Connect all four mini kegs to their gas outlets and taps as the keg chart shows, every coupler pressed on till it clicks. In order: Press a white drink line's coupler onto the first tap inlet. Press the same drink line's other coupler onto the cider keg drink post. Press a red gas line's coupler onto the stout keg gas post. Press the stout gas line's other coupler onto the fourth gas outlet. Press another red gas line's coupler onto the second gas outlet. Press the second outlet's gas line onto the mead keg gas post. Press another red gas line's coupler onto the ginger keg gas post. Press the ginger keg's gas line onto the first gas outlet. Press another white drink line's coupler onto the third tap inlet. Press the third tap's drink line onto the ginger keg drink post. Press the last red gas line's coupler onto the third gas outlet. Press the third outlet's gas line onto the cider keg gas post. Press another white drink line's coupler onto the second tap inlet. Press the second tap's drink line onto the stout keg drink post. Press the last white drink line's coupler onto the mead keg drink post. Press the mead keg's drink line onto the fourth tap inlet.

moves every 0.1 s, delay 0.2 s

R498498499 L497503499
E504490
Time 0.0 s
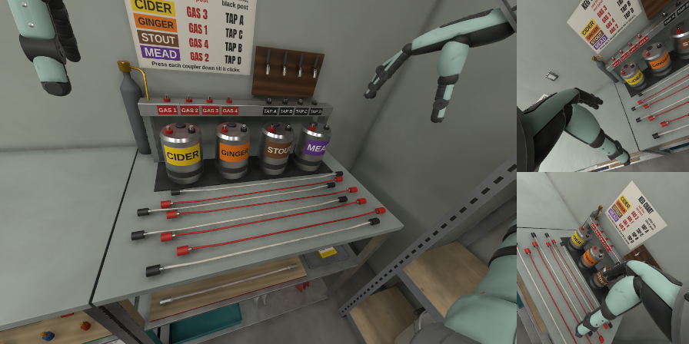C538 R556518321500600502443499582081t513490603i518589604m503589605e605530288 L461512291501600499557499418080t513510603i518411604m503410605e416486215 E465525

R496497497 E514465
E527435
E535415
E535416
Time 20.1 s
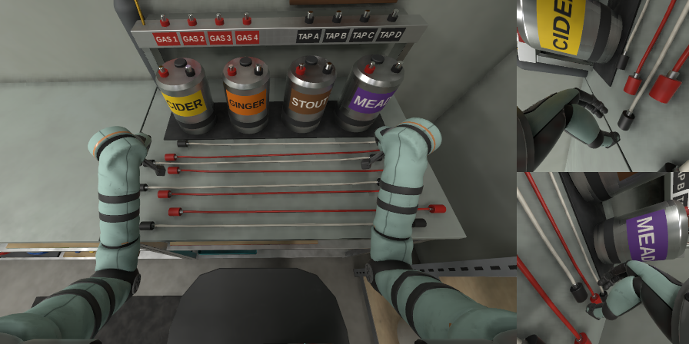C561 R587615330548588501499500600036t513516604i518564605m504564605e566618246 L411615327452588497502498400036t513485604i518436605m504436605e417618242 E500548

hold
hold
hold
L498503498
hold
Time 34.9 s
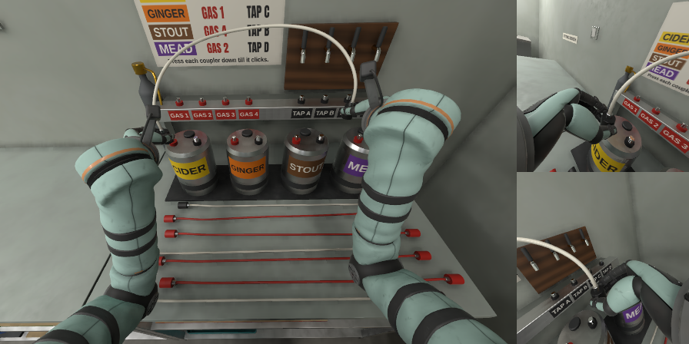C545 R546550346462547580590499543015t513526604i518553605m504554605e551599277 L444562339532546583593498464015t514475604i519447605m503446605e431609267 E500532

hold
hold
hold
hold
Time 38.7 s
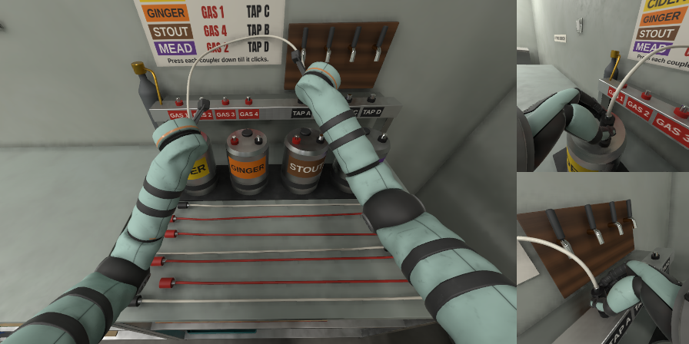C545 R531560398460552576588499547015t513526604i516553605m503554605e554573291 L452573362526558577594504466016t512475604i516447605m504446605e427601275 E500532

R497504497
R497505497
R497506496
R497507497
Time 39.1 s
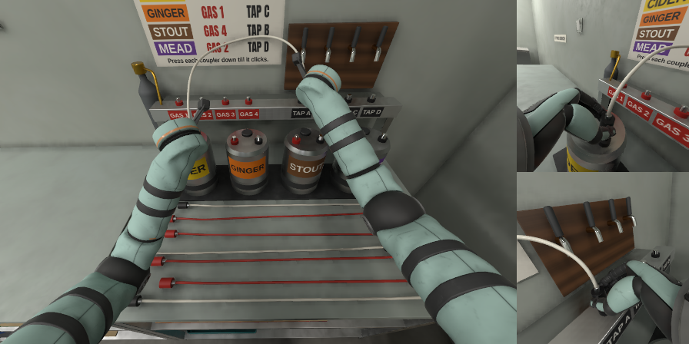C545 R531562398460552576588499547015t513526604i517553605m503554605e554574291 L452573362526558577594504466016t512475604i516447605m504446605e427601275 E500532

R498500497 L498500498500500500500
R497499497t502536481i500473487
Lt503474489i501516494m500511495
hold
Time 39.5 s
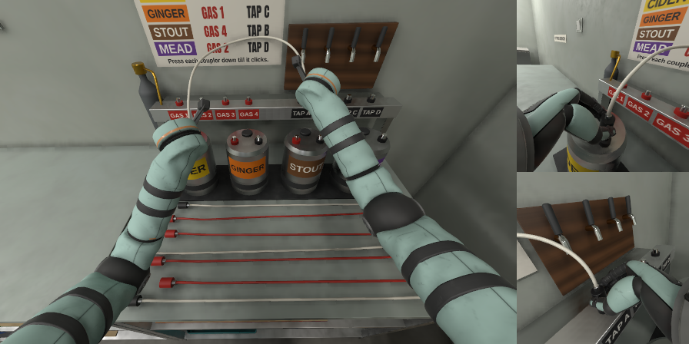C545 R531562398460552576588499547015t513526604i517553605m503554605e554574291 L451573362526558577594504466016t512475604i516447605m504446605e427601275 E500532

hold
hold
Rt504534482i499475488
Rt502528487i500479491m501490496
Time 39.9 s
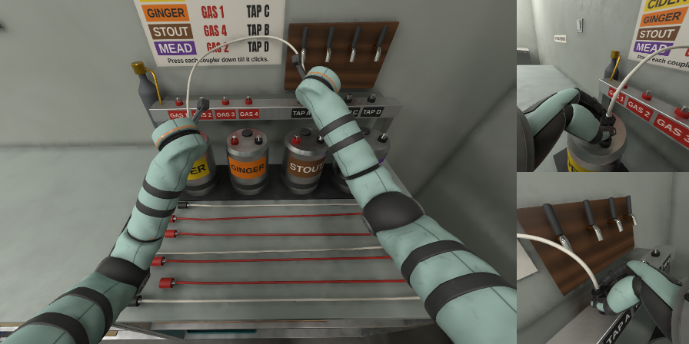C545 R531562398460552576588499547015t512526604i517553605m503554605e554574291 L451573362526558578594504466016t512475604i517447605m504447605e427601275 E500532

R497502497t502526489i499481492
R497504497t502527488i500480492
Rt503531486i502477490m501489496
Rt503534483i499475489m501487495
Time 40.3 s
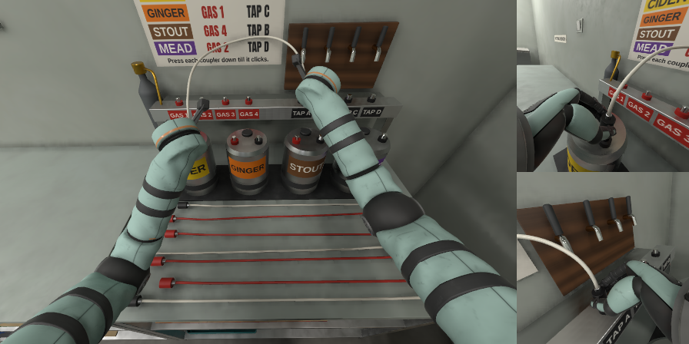C545 R531562398460551576588499547016t511525604i515553605m503554605e554574291 L451573362526558578594504466016t512475604i517447605m504447605e427601275 E500532

Rt504536481i496476488m501486494
R498501498
hold
hold
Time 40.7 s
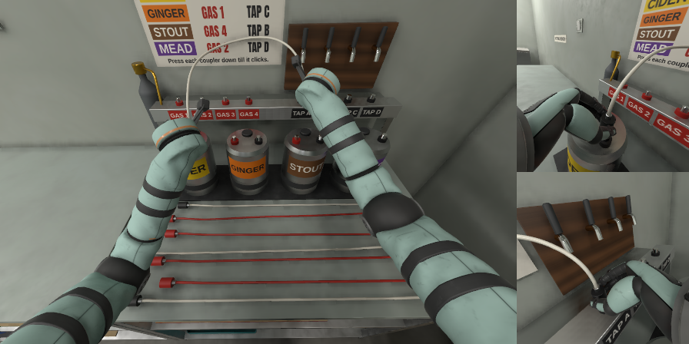C545 R531562398460552576588499547015t512526604i519551605m504554605e554574291 L451573362526558578594504466016t512475604i517447605m504447605e427601275 E500532

R499501496
hold
R498502497
R498502496
R499503496 L500501498
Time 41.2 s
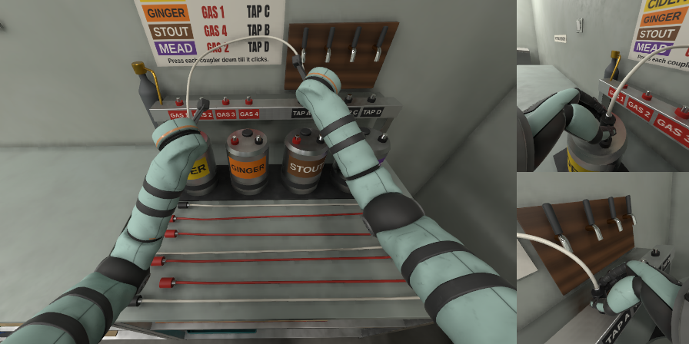C545 R531562398460552576588499547015t512526604i519551605m504554605e554575291 L451573362526558578594504466016t512475604i517447605m504447605e428601275 E500532

Rt506536480
R498503496
R497502497
R498501497
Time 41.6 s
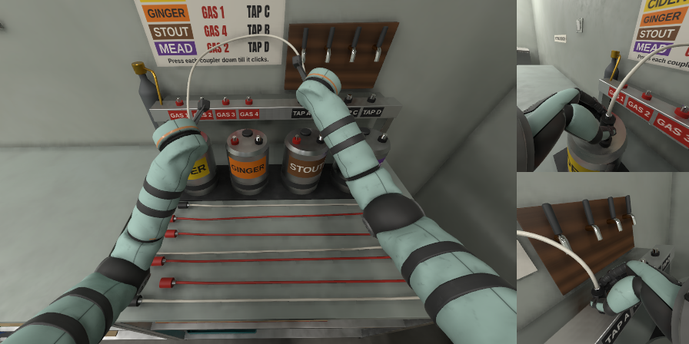C545 R532562398460551576588499547015t513526604i519551605m504554605e555575291 L452573362526558578594504466016t512475604i517447605m504447605e428601275 E500532

hold
R498503497
hold
R498504497
hold
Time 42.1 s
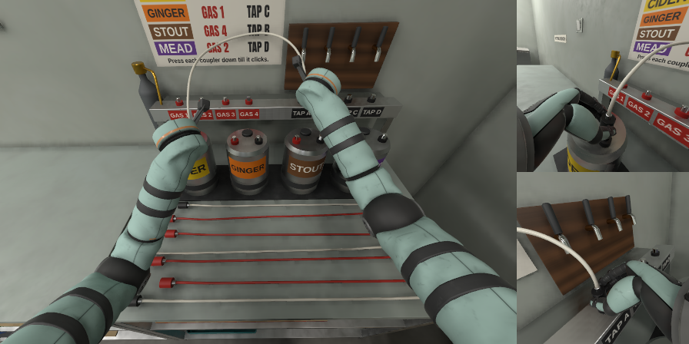C545 R531563398460551576588499547015t513526604i519551605m504554605e554575291 L452573362526558578594504466016t512475604i517447605m504447605e428601275 E500532

R497502498
hold
hold
R498503498
R498504498
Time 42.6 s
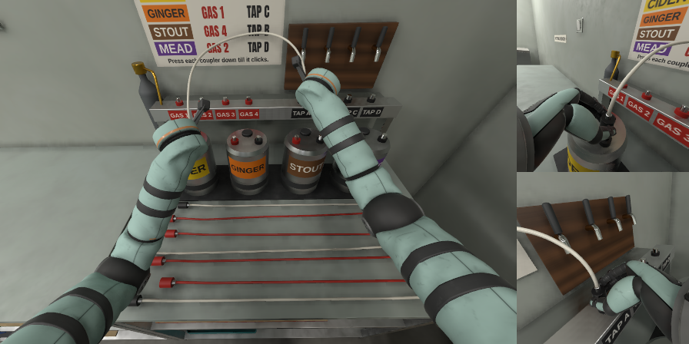C545 R531563398460552576588499547015t513526604i519551605m504554605e554575291 L451573362526558578594504466016t512475604i517447605m504447605e427601275 E500532

hold
R497504498
R498503499
hold
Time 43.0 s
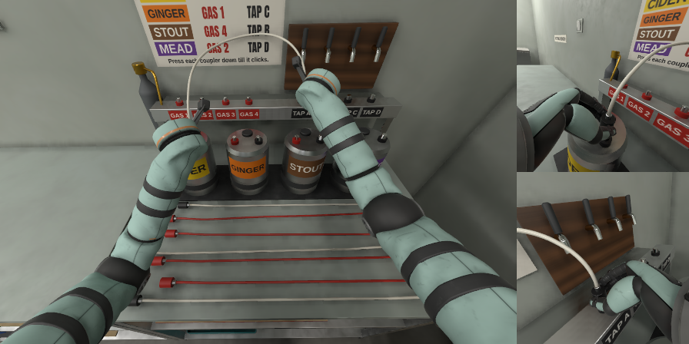C545 R531563398460551576588499547014t513526604i519551605m504554605e554575291 L452573362526558578594504466016t512475604i517447605m504447605e428601275 E500532

hold
hold
R499504498
hold
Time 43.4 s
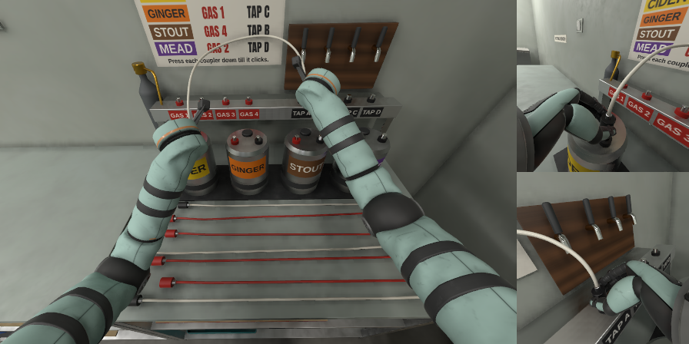C545 R531563398460552576588499547014t513526604i519551605m504554605e554575291 L452573362526558578594504466016t512475604i517447605m504447605e428601275 E500532

hold
R499502499t504536481i497475487
R499503498
hold
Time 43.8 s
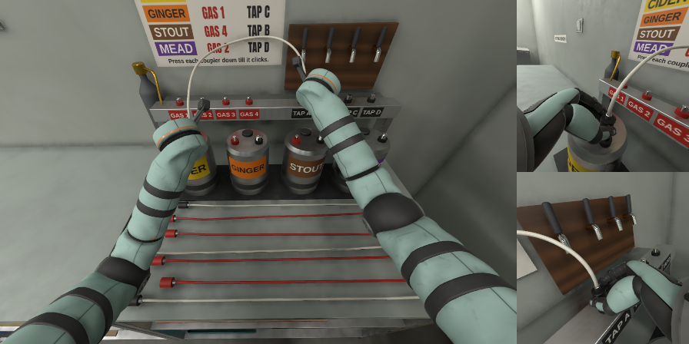C545 R532563398460552576588499548014t514526604i519551605m504554605e554575291 L452573362526558578594504466016t512475604i517447605m504447605e428601275 E500532

R498504498
hold
R498505498
R498506498
hold
R498506498
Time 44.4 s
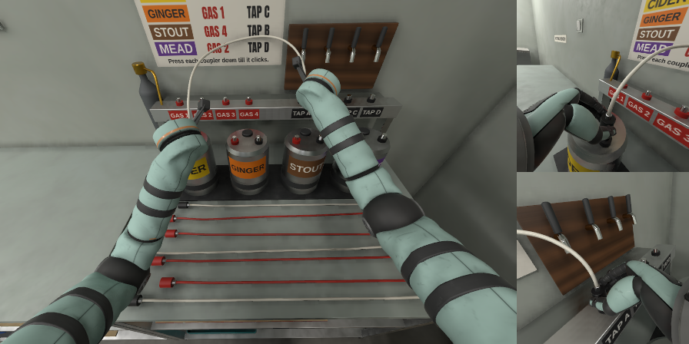C545 R532563398460551576588499548014t514526604i519551605m504554605e554575291 L452573362526558578594504466016t512475604i517447605m504447605e428601275 E500532

R498507498499499500500
R498508498
R498508498
R498507498500500499500
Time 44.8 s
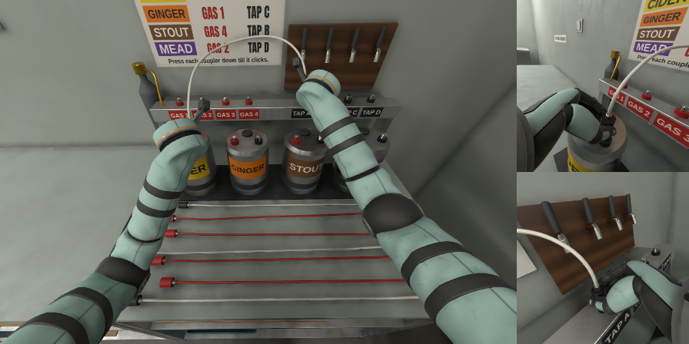C545 R532563398459551575588499548014t516526604i519551605m504553605e555575291 L452573362526558578594504466016t512475604i517447605m504447605e427601275 E500532

R497507498
R497507498
R498508498
hold
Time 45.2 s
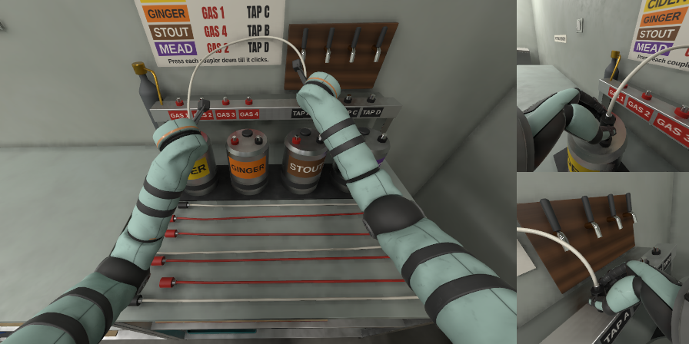C545 R532564398459551576588498548014t516526604i519551605m504553605e555576291 L452573362526558578594504466016t512475604i517447605m504447605e427601275 E500532

R498508498500500499500
R498509499
R498502499 L499501499500500500500
Rt501536480i497476488
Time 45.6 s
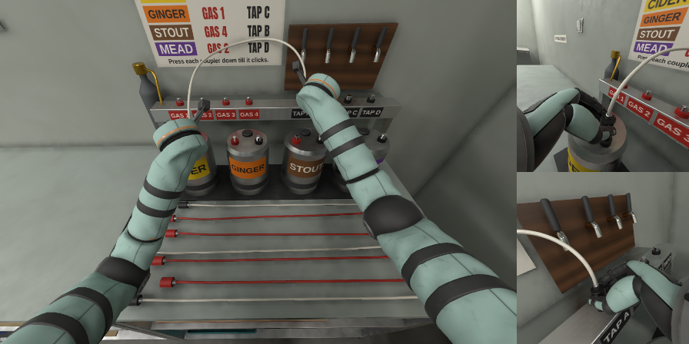C545 R532565399460550576588497548014t517526604i519551605m504553604e555576291 L452573362526558578594504466016t512475604i517447605m504447605e428601275 E500532

R498502498
hold
hold
hold
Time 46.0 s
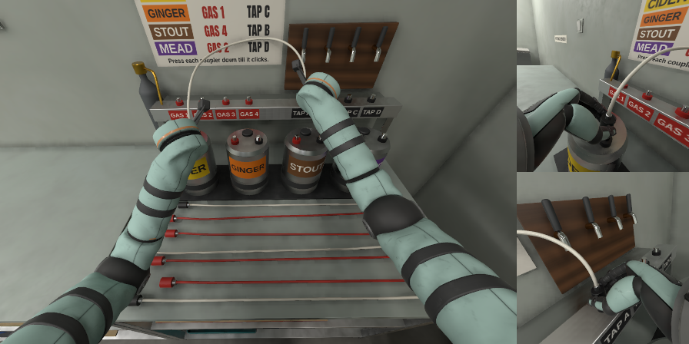C545 R532564398460551576588497548014t516526604i519551605m504553604e555576291 L451573362526558578594505466016t512475604i517447605m504447605e428601275 E500532

R498502498
R498501498
R498500498
R498499498
R498498498
R498498498t504536480
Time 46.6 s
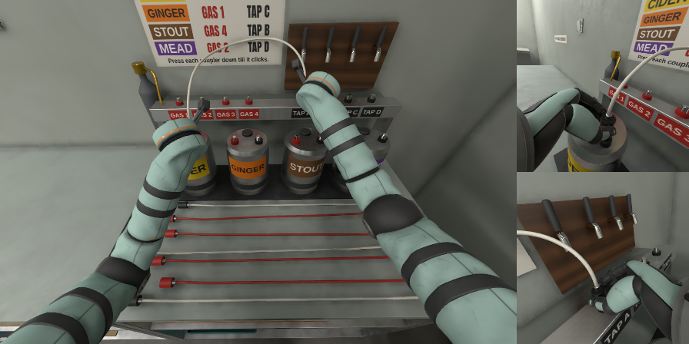C545 R532564398460551576588498548014t515526604i518551605m504553604e555576290 L451573362526558578594505466016t512475604i517447605m504447605e428601275 E500532

R498497498
R498496498
R498496497 Lt503474489i500515494m500511495
R498500497 L498500497
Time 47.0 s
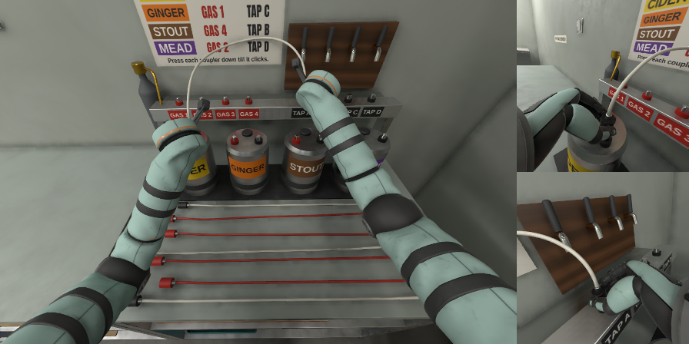C545 R531563398460552576588498548014t514525604i518551605m503553604e554575290 L451573362526558578594505466016t512475604i517447605m504447605e427601274 E500532

Rt506537480
hold
L500501499500500500500
hold
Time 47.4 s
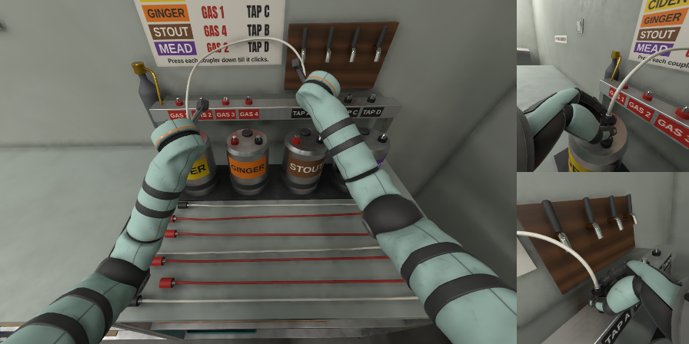C545 R532564398460551576588498548014t514525604i518551605m504553604e554576290 L451573361526558578594505466015t513475604i517447605m503447605e427601274 E500532

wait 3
L499501499
L499502500
L499503500500500499500
Rt506537479 L499503500
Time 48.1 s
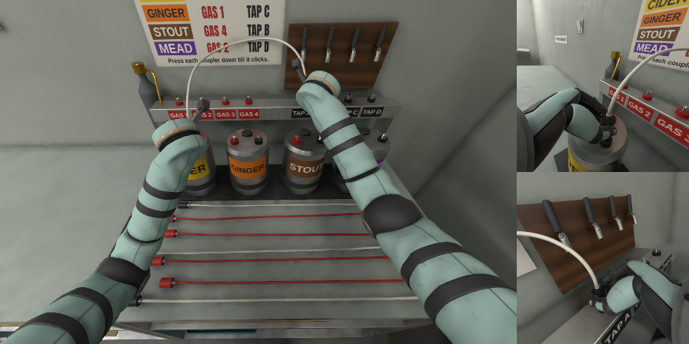C545 R532564398460551576588498548014t514525604i518551605m504553604e554576290 L451573362525558578594505466015t513475604i517447605m503447605e427601275 E500532

L500504501500501499500
L500505501
L499505500499501499500
L499504499
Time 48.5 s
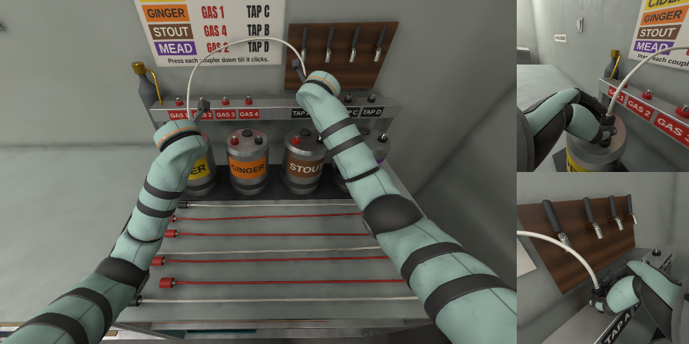C545 R532564398460551576588498548014t515525604i518551605m504553604e554576290 L451574363526557578594504465015t513475604i517447605m503447605e427601274 E500532

L499504499500500499500
L499506499
L499506499t500470486i500518493
L498507499t500467484i499520492m501511496
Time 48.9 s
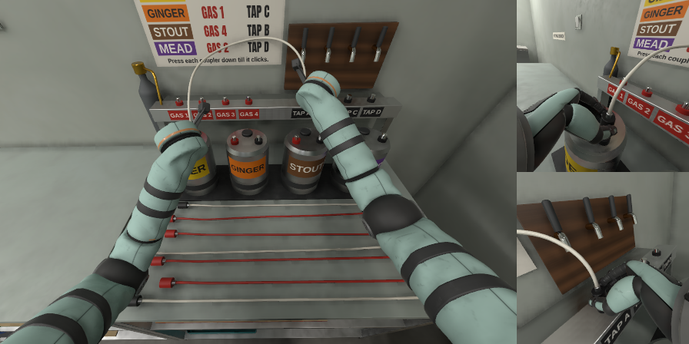C545 R532564398460551576588498548014t515526604i518551605m504553604e554576291 L451576363527557577594503465015t515475604i517446605m503448604e426602274 E500532

L498507500t501464481i498522490m501512495
L498507500t500464481
L498508500m501511495
L498509500i493516494
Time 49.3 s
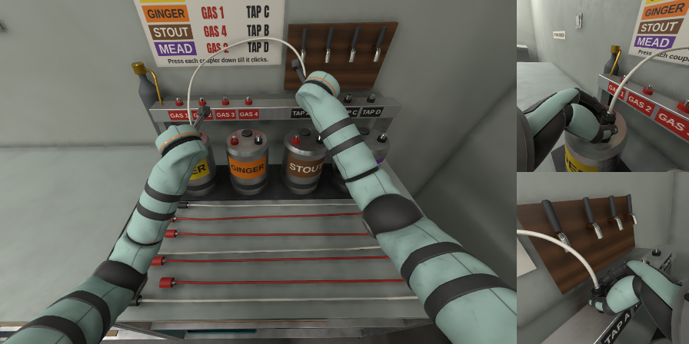C545 R531564398460551576588498548014t515525604i518551605m504553604e554575291 L451577363527557577594503465014t516475604i521447605m503449604e426603273 E500532

Rt507537479 L499509500i492513495
L499509501t499463480i493515494
Li497520491
R496501498 L498501499500500500500t502465481i497523489
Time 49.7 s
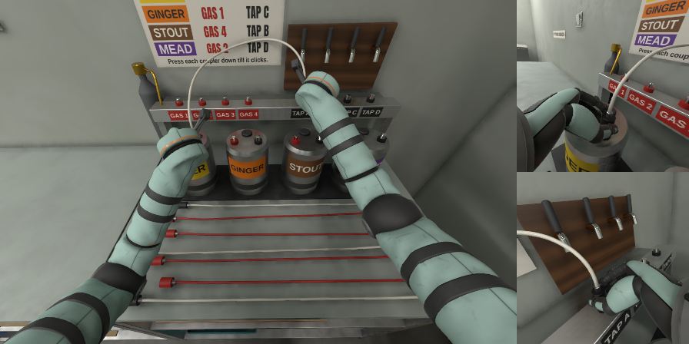C545 R531564399460551576588498548014t516526604i518551605m504553604e554575291 L451579363527557578594503465014t516474604i519447605m503448604e425603273 E500532

hold
R497501498
hold
hold
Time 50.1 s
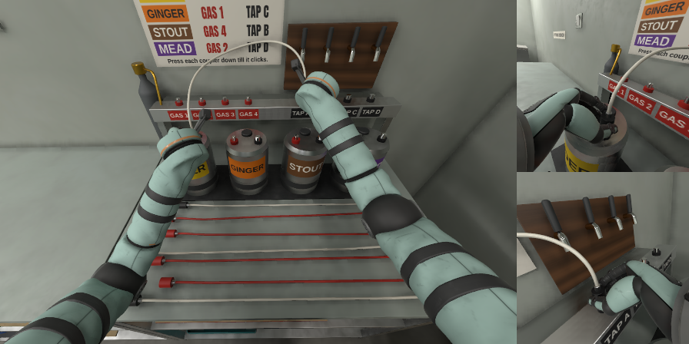C545 R531564398460551576588498548014t516526604i518551605m504552604e554576291 L451578363527557578594503465014t517474604i521448605m503448604e425603273 E500532

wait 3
L498501499
L498500499
L498499499
L498498499
hold
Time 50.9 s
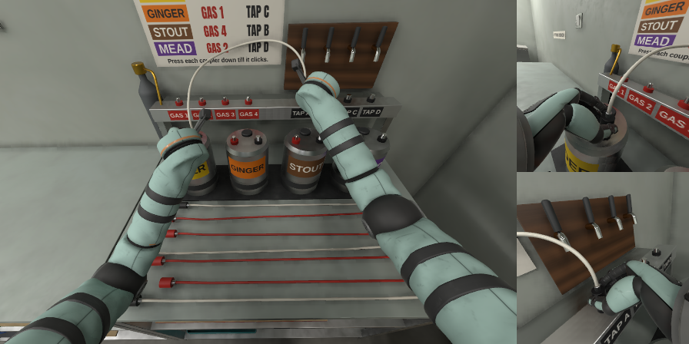C545 R531564398460551576588497548014t516526604i518551605m504552604e554576291 L451578363527557577594503465014t516474604i521448605m503448604e426603273 E500532

L499497499
L499496499
R497500497 L498500498
L498501498t504464480
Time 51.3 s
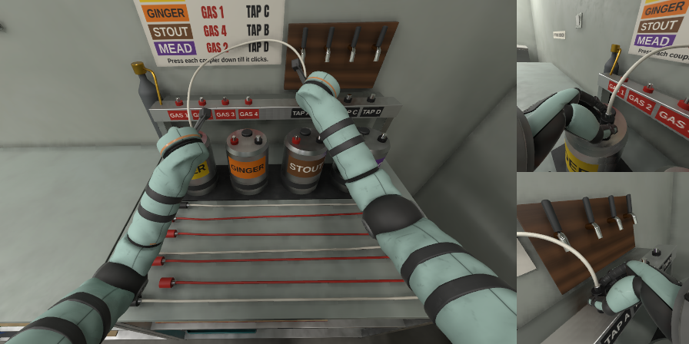C545 R531564398460551576588497548014t516526604i518551605m504552604e554576290 L452578363527557577594503465014t515474604i520448605m503448604e426603273 E500532

hold
hold
hold
hold
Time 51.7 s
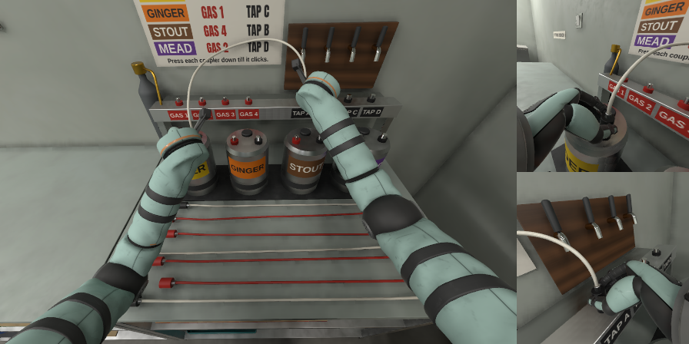C545 R531564398460551576588498548014t517526604i518551605m504552604e554576290 L452578363527557578594503465014t516474604i520448605m503448604e426603272 E500532

Rt503529487i498482492m500491496 Lt503472488i497517493m501509497
Rt501511497i499494498m500497499 L499500499t501490497i498506498m500503499
Rt500499500i501500500m500501500 Lt500501500i500499500m500499500
Rt501499500i502500500 Lt500501500i500499500
R497501497t501498500i501501500m501501500 Lt500501500i500498500m500498500
Ri501502500m500502500 Lt500501500i500498500m500498500
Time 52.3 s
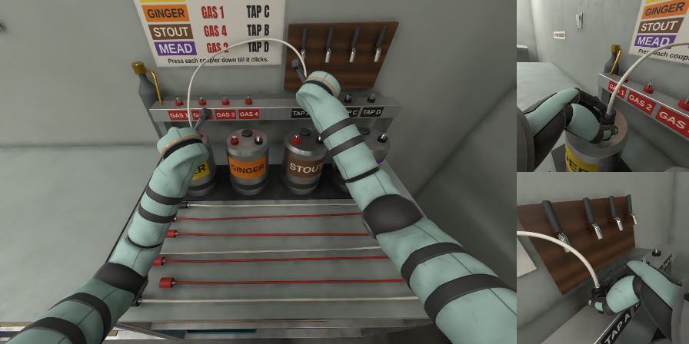C545 R532564398460551576588498548017t516524604i518553605m503554605e554576290 L452578363527557578594503465017t516477604i520447605m503447604e426603273 E500532

Rt500495500i501505500m500506500 Lt500506500i500494500m500494501
Rt498491500i500510500m500512500 Lt498510500i499491500m500488501
Rt497492500i499508500m500508500 Lt498507500i498493500m501491501
Rt497496500m500503500 Li498496500m501496500
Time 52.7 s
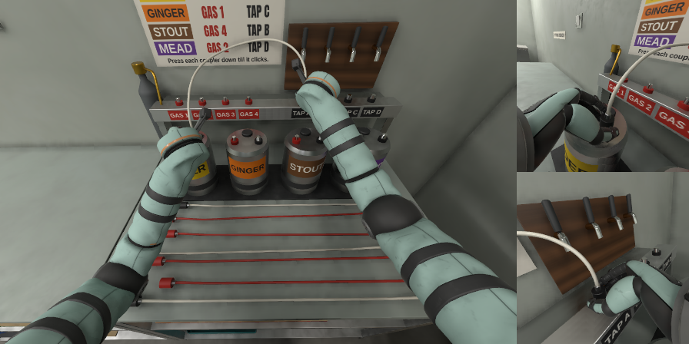C545 R531564398460551576588498548028t516519604i519559606m504560605e554576290 L452578363527557578594503465029t515482605i520441605m503440605e426603272 E500532

Lt499500500i498498500
Lt499500500m500501500
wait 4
R498500497
hold
hold
hold
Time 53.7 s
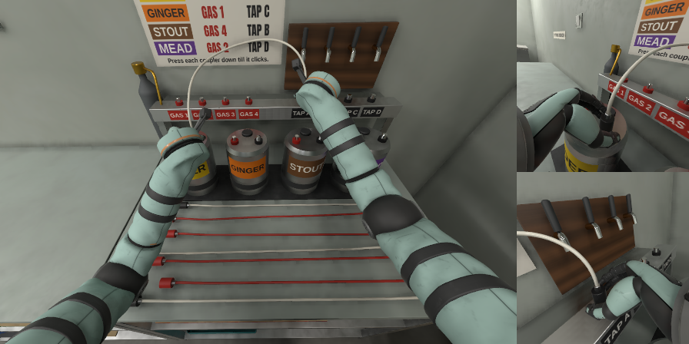C545 R532564398460551576588498548036t513515604i518563606m504563605e554576290 L452578363527557578594503465036t513486605i518436605m503436605e426603272 E500532

R500498492 L497497494
R503494487 L495493488
R506490482 L494490482
R508488478 L493487478
R508486477 L492486477
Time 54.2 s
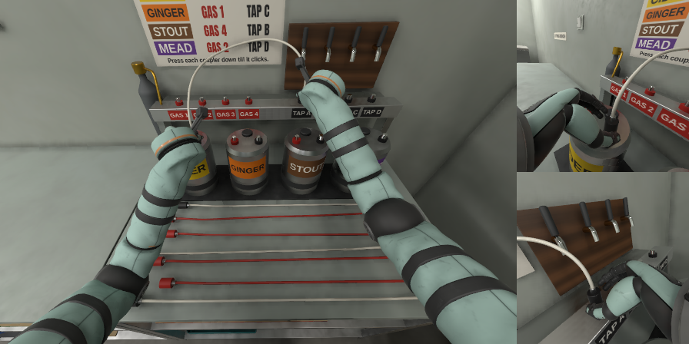C545 R534561394460551576588498548036t513515604i518563606m504563605e556578289 L450575358527557578594503465036t513486605i518436605m503436605e427605271 E500532

R508487479 L492486479e509495506
R505490485 L494490484
R502494490 L496494489
R500497494 L497497494
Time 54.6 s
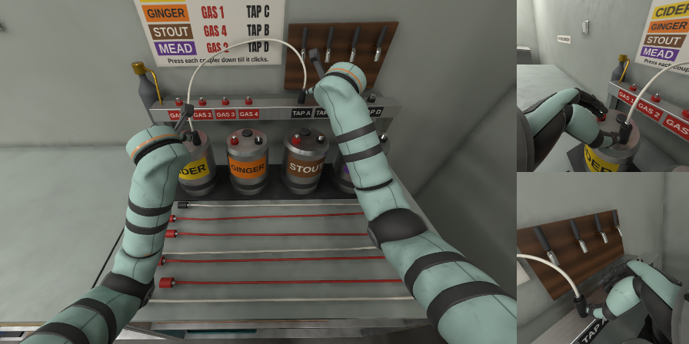C545 R538556386460551576588498548036t513515604i518563606m504563605e558582288 L447569350527557578594503465036t513486605i518436605m503436605e430606270 E500532

R498499496
hold
hold
hold
hold
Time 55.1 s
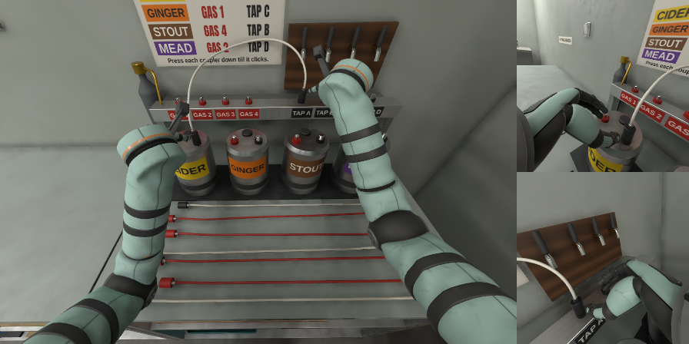C545 R539555385460551576588498548036t513515604i518563606m504563605e559582287 L447568349527557578594503465036t513486605i518436605m503436605e431606270 E500532

hold
R496500498
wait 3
R500500492500499499500t500501500i500499500 L499503496499501501500t500497500i500502500m500501500
R502500485499499497500 L498505494498502502500t500492499i500504500m500502500
R505500476498498496500e518507494 L495508491497503503500t500499500i500501500m500501500
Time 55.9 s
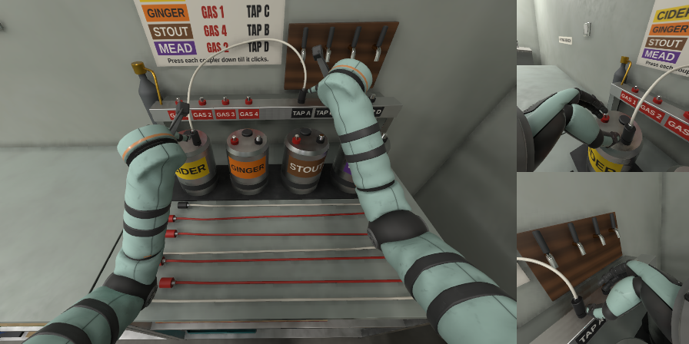C545 R539555385460551576588498548036t513515604i518563606m504563605e559583287 L447568349527557577594503465036t513485605i518436605m503436605e431607270 E500532

R509502469497497495500 L493510489496504504500i500499500
R512502465496496494500 L494512488495505506500
R514502464496496494500 L494514487495506506500
R514502464496496494500e522512488 L493514485495506506500
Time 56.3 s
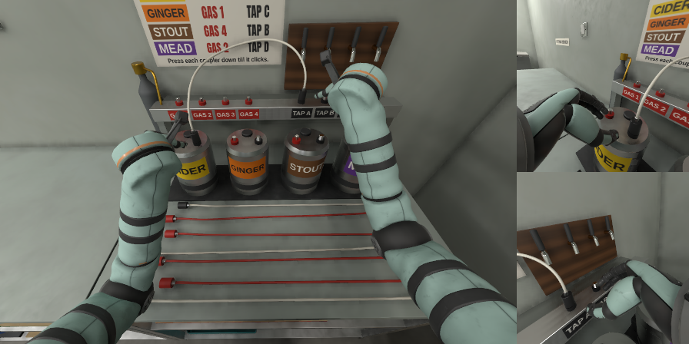C545 R543556374460556573586494551035t513516604i518563606m504563605e562589283 L445572345527563573591507460033t513483604i518438605m503438605e428609266 E500532

R513502465496496494500 L492513485495505506500
R513503466496496493500 L492512488494505506500e492499501
R513504468495496493500 L492512490494506507500
R512506470495495494500 L493511491494506507500
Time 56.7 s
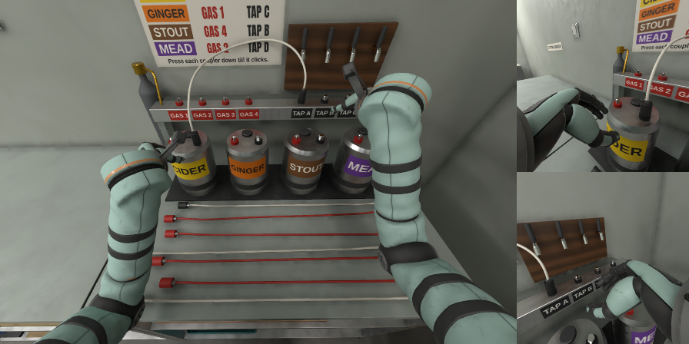C545 R551557359462563568582489557035t513516604i518563606m504563605e566595279 L442578339526571566587513452034t513484605i518437605m503438605e423613262 E500532

R510506472496495494500 L494510492494505506500
R510506475496496493500 L494509493495505506500
R510507478495496493500e523506488 L494509493495506506500
R509507481495496494500 L494508494494506506500
